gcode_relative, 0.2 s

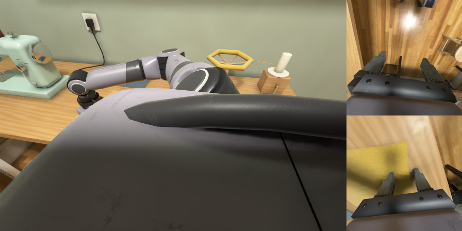R 424 -435 13, 0 -3 -100, 34 94 -2, 52. L 465 -20 272, 0 0 -100, 0 100 0, 94. Camera 72 -80 478, 12 -70 -70, -99 -17 0

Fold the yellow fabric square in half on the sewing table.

T1 G91 G1 X-3.2 Y-7.9 Z-0.4 A-0.2 B-0.1 C0.0 S44.9
